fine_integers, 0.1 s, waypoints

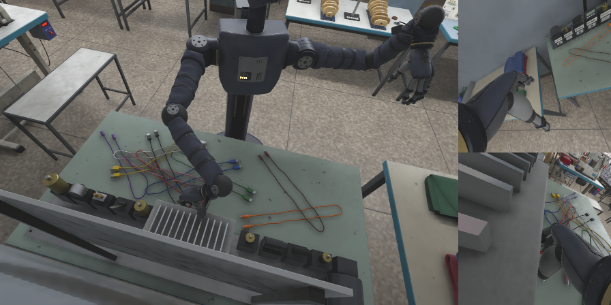R 649 -272 31, 22 -12 -97, -45 -89 0, 2, tips 18 34 106, 19 57 107, 7 45 63, -11 43 56, -22 42 51. L 354 497 376, 0 0 -100, -100 0 0, 96, tips 15 12 123, 21 -106 124, 4 -106 125, -13 -107 122, -28 -104 102. Base. Camera 954 -179 862, -57 8 -82, 6 100 5
64896,-27204,3093,29729,-7141,3809,166,1827,3428,10587,1851,5685,10740,665,4503,6250,-1055,4274,5566,-2230,4223,5093,35417,49705,37582,22202,-22223,2,9600,1505,1199,12309,2112,-10565,12424,402,-10619,12530,-1257,-10691,12154,-2816,-10436,10223,0,0,0

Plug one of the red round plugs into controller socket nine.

65563,-27298,3265,29837,-7436,3011,93,2072,4329,10190,2007,4924,10361,668,4422,6316,-1076,4257,5566,-2188,4228,5104,35419,49728,37570,22202,-22223,3,9600,1505,1198,12309,2112,-10565,12424,402,-10619,12530,-1257,-10691,12154,-2817,-10436,10223,-3,0,-8
